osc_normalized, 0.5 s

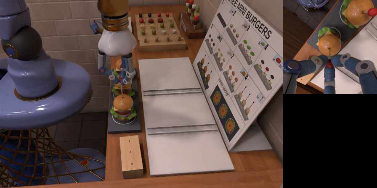R 380 -109 1055, 0 0 -100, 94 33 0, 7, tips 0 -12 146, 10 5 146, -10 5 146. Base. Camera 494 -612 1435, -9 76 -65, 99 10 -2

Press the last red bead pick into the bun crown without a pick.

[0.004, -0.002, -0.150, 0.000, 0.000, 0.000, 1.00, 0.000, 0.000, 0.000, 0.005, -0.006, -0.005, 0.000, 0.000, 0.000, 0.000, 0.000, 0.000]
